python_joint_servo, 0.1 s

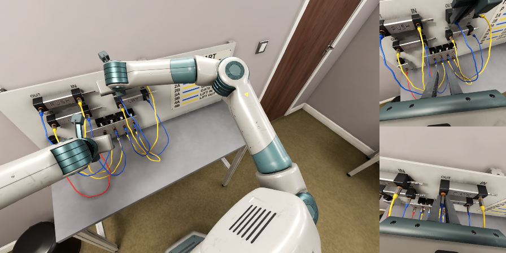R joints 121 5 -103 78 -101 74 -104, 774 54 380, 70 -1 -72, -1 -100 0, 14. L joints 140 46 -123 132 -106 54 -99, 595 173 319, 67 -22 -71, -23 -97 8, 27. Torso joints 681. Base. Camera 111 124 868, 54 -38 -75, -51 -85 6
right.servo_j([2.114, 0.096, -1.793, 1.368, -1.759, 1.299, -1.807])
right.gripper.move(0.014)
left.servo_j([2.450, 0.810, -2.144, 2.302, -1.842, 0.938, -1.734])
left.gripper.move(0.027)
torso.move(0.681)
base.move(0.000, 0.000, 0.000)

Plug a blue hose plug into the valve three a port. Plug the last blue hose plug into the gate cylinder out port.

right.servo_j([2.114, 0.095, -1.794, 1.364, -1.764, 1.295, -1.807])
right.gripper.move(0.000)
